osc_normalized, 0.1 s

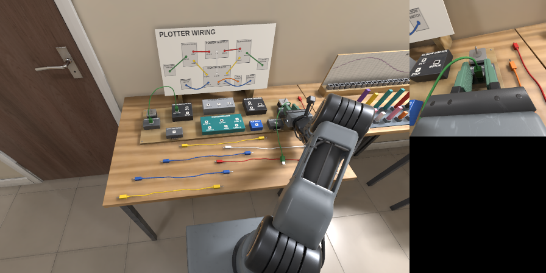R 630 -303 62, 98 0 -20, 0 -100 0, 27. Base. Head -7 52. Camera 15 158 692, 62 -7 -78, -11 -99 0

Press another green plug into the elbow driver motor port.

[-0.032, -0.002, 0.007, 0.000, 0.000, 0.000, 0.43, 0.000, 0.000, 0.000, 0.000, 0.000]
